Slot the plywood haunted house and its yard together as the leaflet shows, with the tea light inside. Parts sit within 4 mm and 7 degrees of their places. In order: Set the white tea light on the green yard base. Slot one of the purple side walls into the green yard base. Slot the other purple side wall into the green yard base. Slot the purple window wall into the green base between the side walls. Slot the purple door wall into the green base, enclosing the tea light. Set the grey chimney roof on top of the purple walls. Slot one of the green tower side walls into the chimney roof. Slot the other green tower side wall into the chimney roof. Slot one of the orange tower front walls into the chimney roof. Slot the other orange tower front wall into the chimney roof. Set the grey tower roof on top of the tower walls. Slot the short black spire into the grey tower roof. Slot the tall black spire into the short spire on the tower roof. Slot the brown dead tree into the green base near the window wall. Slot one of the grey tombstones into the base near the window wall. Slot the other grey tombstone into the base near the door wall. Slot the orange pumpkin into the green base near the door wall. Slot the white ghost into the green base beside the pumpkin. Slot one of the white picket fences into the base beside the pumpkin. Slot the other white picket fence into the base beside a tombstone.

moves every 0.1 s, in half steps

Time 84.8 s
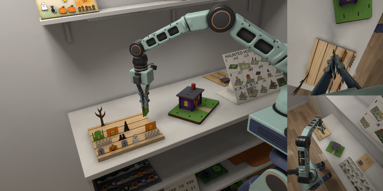C526 R488627487499600500587501451002e566530457

R540484539500466500500
R543484539500466500500
R546484539498464499500
R550484540500464497500
R554484541501464498500
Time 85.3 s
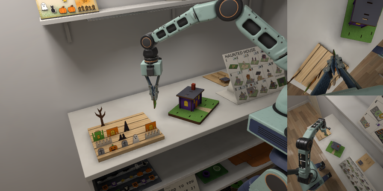C526 R501623498500600500599500483002e575523463

R560484541500464500500
R566482543498464499500
R569484546498466499500
R570484544498466499500
R579482546501466498500
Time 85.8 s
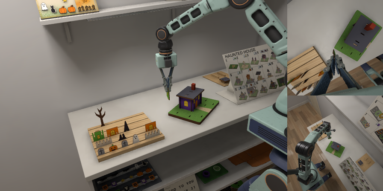C526 R520618510499600499599501517002e588514468

R585482549501466498500
R582484549498466499500
R578486548498464499500
R572490542500464497500
R562492535501464498500
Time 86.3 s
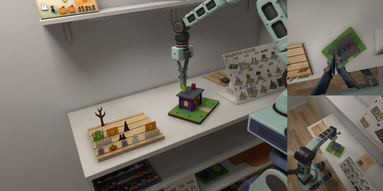C526 R542614522500600499587500548002e602508470

R549496529500464500500
R543500524498464499500
R534504519500466497500
R524506512501466498500
R513508509500472500500
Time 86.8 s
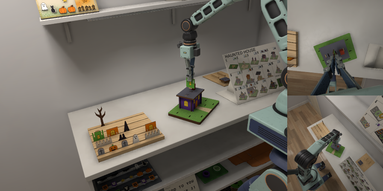C526 R551615527501600499567500575002e608506472

R506512505500482500500
R502514501500490500500
R500514500
hold
hold
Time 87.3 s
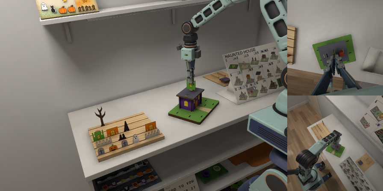C526 R552618527501600499562500579002e608507474

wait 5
R500502500
R498504499499502502500
R498506499
R500508500
R500510500
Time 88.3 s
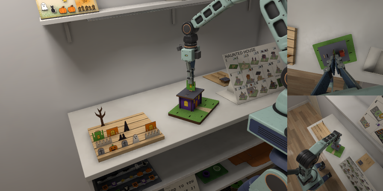C526 R552619527500600499562501578002e607507474

R500512500
R500512500
R500512500
R500510500
hold
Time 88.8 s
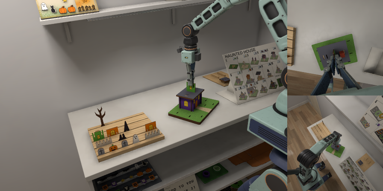C526 R552621527500600499562501578002e607508475

hold
R499500502
hold
hold
hold
hold
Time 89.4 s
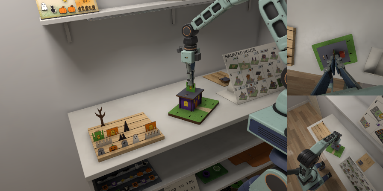C526 R551621527500600499562501578002e607508475

R500502500500500500514
R500502500500500500506
R500500500
hold
hold
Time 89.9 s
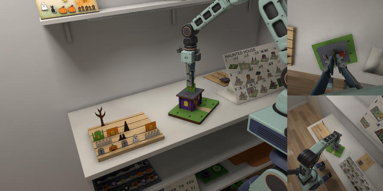C526 R551622527500600499562501578012e607508475

hold
R500494500
R500480500
R500468500500502500500
R500466500500508500500
R497472497500518500500
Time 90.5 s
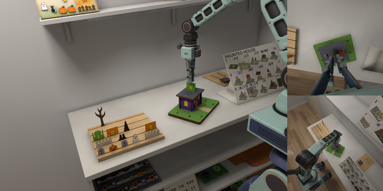C526 R551616527500600499565501576012e608507473

R494480495500528500500
R487484491500534500508
R479488487500536500500
R473492485501536498500
R467496480500536500500
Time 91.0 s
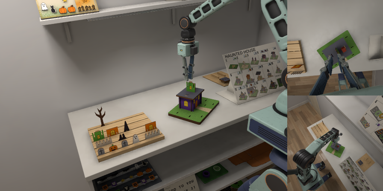C526 R547611525500600499585501553020e606506470

R460498476500536500500
R454500471500536500500
R445502466500536500500
R439504464500536500500
R431508457500538500500
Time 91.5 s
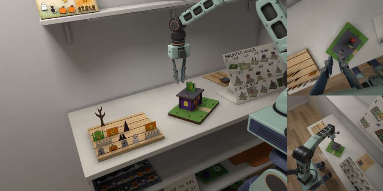C526 R533612517500600499598500520020e598508468

R425510455500536500500
R422512452500536500500
R419516450500536503500
R421516451500532503500
R424516454500530500500
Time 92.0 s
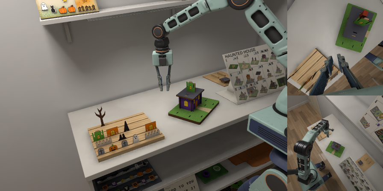C526 R511615504499600499599500486020e585515465

R425518455500532500500
R420520453500536503500
R419520450500536503500
R424520454502536501500
R431520457500536500500
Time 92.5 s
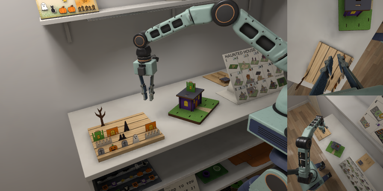C526 R490620491500600500589500455020e569527460

R437520462499536502500
R445520469500536503500
R451520471502536501500
R460520473502536501500
R466520479500536503500
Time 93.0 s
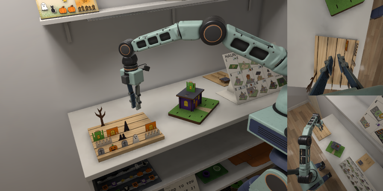C526 R475626482500600500568500427020e558541455

R472516484499536502500
R478518486499536502500
R485518493500534500500
R493516496500526500500
R496512499502516501500
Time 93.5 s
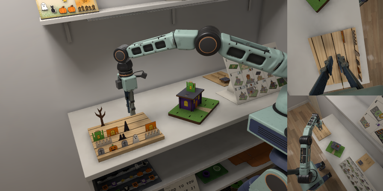C526 R470631480499600500541500409020e554549454

hold
hold
hold
hold
B500501500
B500505500
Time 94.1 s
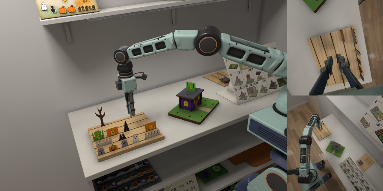C526 R470631480499600501539501408020e554549453

B500511500
B500517500
B500522500
B500526500
B500529500
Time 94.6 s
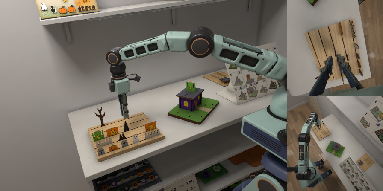C526 R461631475499600501539501408020e545549449

B501532500
B501535500
B500535500
B500534500
B500533500
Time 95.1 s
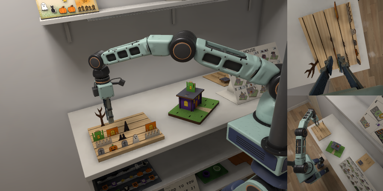C526 R444631468499600501539501408020e528549442

B500531500
B500528500
B500524500
B500519500
B500513500
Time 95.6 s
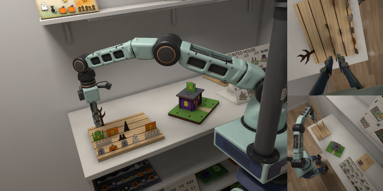C526 R431631462499600501539501408020e515549436

B500507500
hold
hold
hold
hold
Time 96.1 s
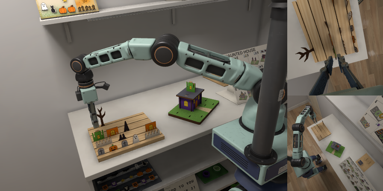C526 R430631461499600501539501408020e513549435

R499514502
R500524503
R500522503
R500512500
hold
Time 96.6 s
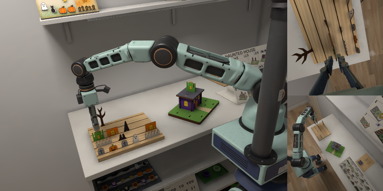C526 R429635461499600501539501408020e513550435

R500502500
hold
hold
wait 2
R500514500
R500530500498500499500
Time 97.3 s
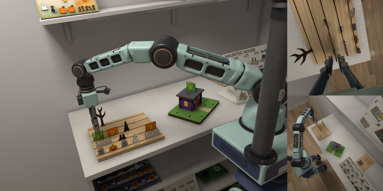C526 R429638461499600501539501408020e513551435

R500540500
R500536500500500500480
R500522500
R500510500
hold
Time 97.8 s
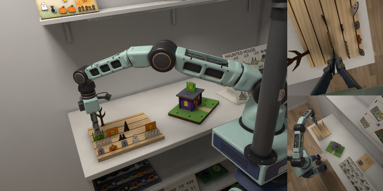C526 R429644461499600500539501408003e511554435

hold
hold
R500486500
R500466500500496500500
R503452500500484500500
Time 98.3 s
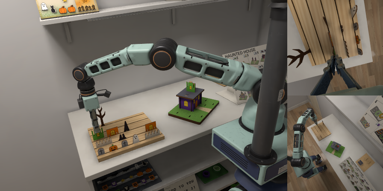C526 R429639461499600500542501409002e512553435

R507448504500470500500
R512452508500464500500
R519454511500464500500
R528456513500466500500
R534458516498466499500
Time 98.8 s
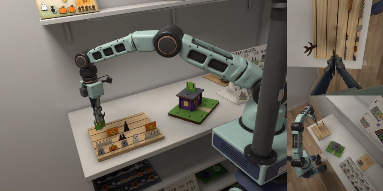C526 R435627464498600500569501428002e517542437

R543462521500464497500
R549466526501464498500
R555470528500464500500
R561472531498466499500
R568476537498466499500
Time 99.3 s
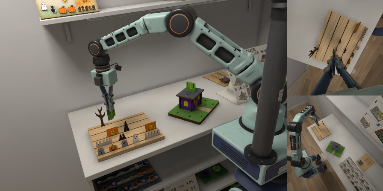C526 R449618471499600500589501455002e528527440

R577478539500464497500
R583480542501464498500
R587484543500466500500
R590488545498468499500
R589490547500470497500
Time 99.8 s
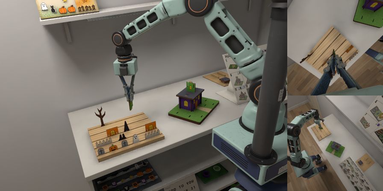C526 R473614483499600500599501486002e545514443

R590494548500470497500
R592496549498472499500
R593498551500474500500
R592498549501476498500
R592498547501478498500
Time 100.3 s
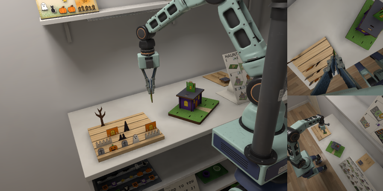C526 R498613496499600500599501512002e560506446

R593498548500478497500
R593500548500474497500
R593502548500472500500
R592500547500470500500
R590500545501468498500
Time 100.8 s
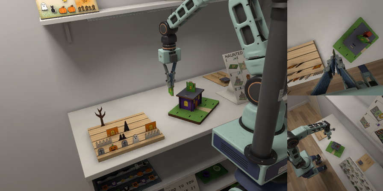C526 R524613509499600499593501537002e572502447

R586502544501466498500
R578504541500466497500
R562504535500466497500
R552506528500464500500
R538506520500464500500
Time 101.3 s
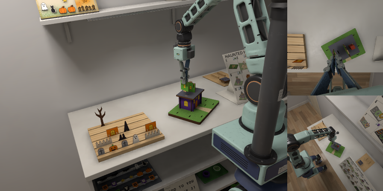C526 R543614518499600499575501566002e579502450

R527506512501466498500
R513510506501472498500
R506514502500482500500
R502514501500490500500
R499514502
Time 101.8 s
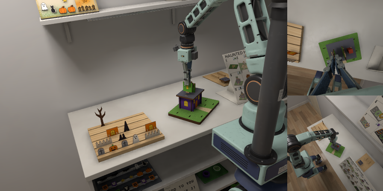C526 R546617519500600499561501579002e580502452

hold
R500502500
hold
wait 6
R502500501
hold
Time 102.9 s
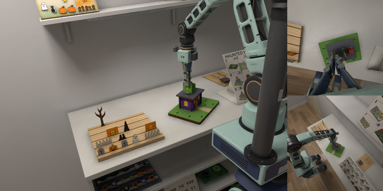C526 R546618519500600499561501579002e580502452

hold
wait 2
R498502499
R498506499500502500500
R500510500
R500512500
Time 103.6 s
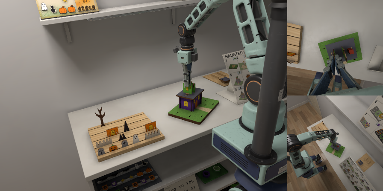C526 R546619519500600499562501578002e579503453

R499512502
R499512502
R500512500
R500508500
hold
hold
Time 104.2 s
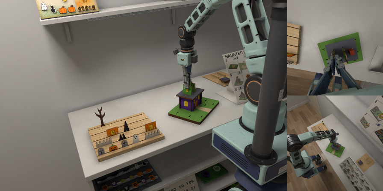C526 R545621519500600499562501578002e579503454

R499500502
hold
hold
hold
R500502500500500500514
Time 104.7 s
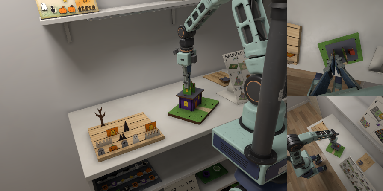C526 R545621520500600499562501578003e579503454

R500500500500500500506
R500500500
hold
hold
R501490498
R501474498
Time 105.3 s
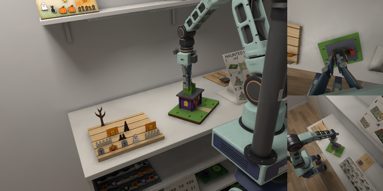C526 R545621520500600499562501578012e579503454

R501466498500504500500
R501466498500510500500
R497474497500520500500
R494482495500530500508
R489488491500534500500
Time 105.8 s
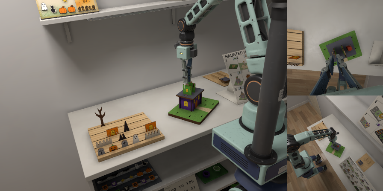C526 R545613519500600499573501568013e580501450

R486490488500536500500
R480496483500538500500
R476500479500538500500
R472502474500536500500
R468504470500536500500
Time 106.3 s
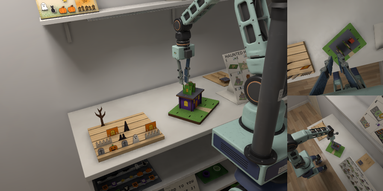C526 R539612514500600500592500539020e578500446

R462506468500536500500
R459510465500536500500
R456514460499536502500
R452516454499538502500
R450518454500536500500
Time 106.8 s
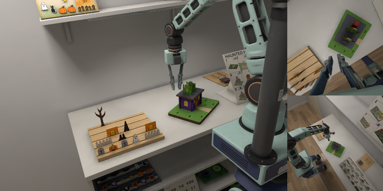C526 R527615504500600500600500504020e574500443

R450520454500534500500
R450522454499534502500
R451522459499534502500
R450522457500534500500
R445524453500536500500
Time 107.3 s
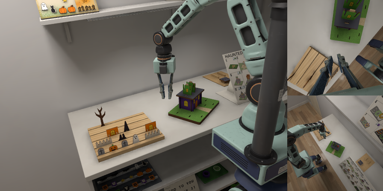C526 R513621492500600500596500471020e567502442

R448526453499536502500
R453526457500536503500
R457524461502536501500
R462522465500536500500
R465522470499536502500
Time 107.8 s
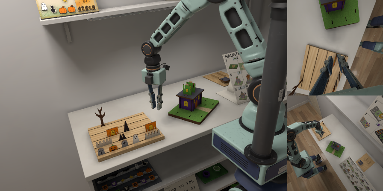C526 R500628480500600500580500440020e558505440

R468524473499538502500
R473522477500536500500
R479520482500536500500
R483520486502536501500
R488520490502536501500
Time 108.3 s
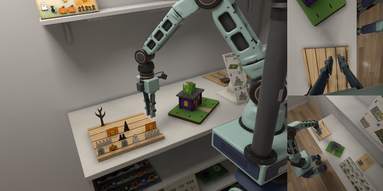C526 R494634475500600500555501416020e551508438

R492522491500530500500
R497522495500522500500
R498520499500512500500
R500514500
R500508500
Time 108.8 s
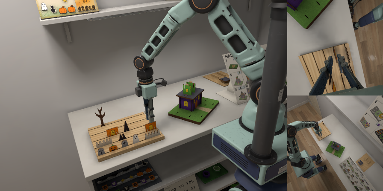C526 R492639474500600501539501408020e547510437

hold
hold
hold
hold
R500516500499500502500
R500530500
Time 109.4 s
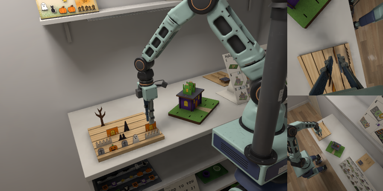C526 R493642474499600500539500408020e546511438

R500536500
R498532499502500501480
R500522500
R500510500
R500504500
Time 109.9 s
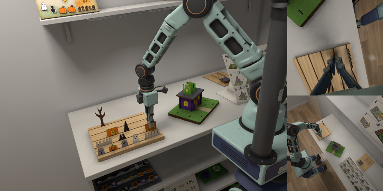C526 R492648474499600501539501408003e543513439

hold
hold
R499482502
R500460503500496500500
R508434509500490500500
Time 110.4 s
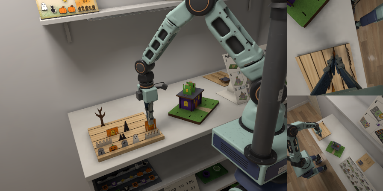C526 R493642474499600500541501409002e545512439

R520418520500484500500
R535414535500482500500
R546422547498482499500
R554432557498482499500
R560442562500484500500
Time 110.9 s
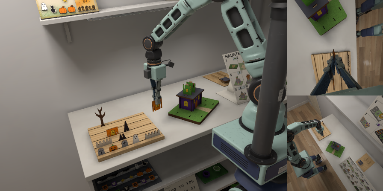C526 R504620486498600500556501417002e560503438

R566450567500486500500
R568456571500488497500
R567460573500488497500
R567464573501488498500
R568468571500490500500
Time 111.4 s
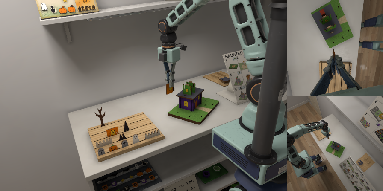C526 R523609505499600500565501424002e570501440

R568468571500490500500
R568472574501488498500
R568476574501486498500
R565486569500484500500
R556498558500484500500
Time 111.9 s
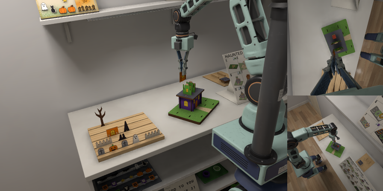C526 R541603524498600499575501433002e574502447

R534512537501486498500
R514522514501490498500
R503522503
R500516500
hold
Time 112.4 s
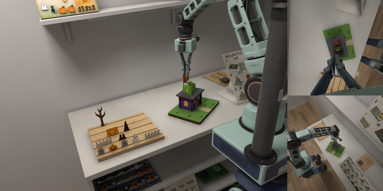C526 R545607528499600499579501438002e573503451

R500502500
hold
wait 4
R498500499
R500502497501500498500
R501506498
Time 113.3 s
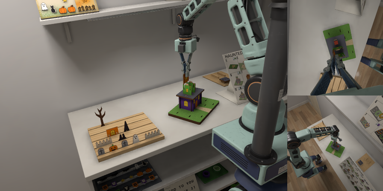C526 R545608527499600500578500438002e573503451

R500510500
R500512500
R500510500
R500510500
R500512500
